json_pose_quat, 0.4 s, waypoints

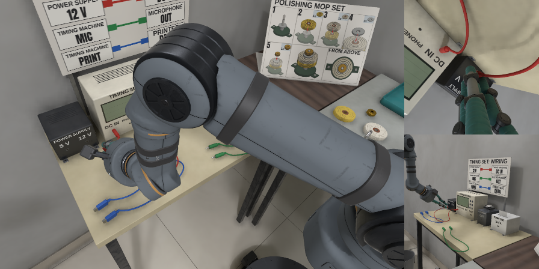R 614 344 64, 81 8 -58, -57 -5 -82, 14. Camera 138 429 633, 50 -44 -75, -59 -80 7
{"arm": {"position": [0.614, 0.344, 0.064], "rotation": [0.342, -0.657, 0.596, -0.309], "gripper": 0.014}}

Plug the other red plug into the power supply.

{"arm": {"position": [0.634, 0.370, 0.055], "rotation": [0.327, -0.630, 0.625, -0.325], "gripper": 0.000}}
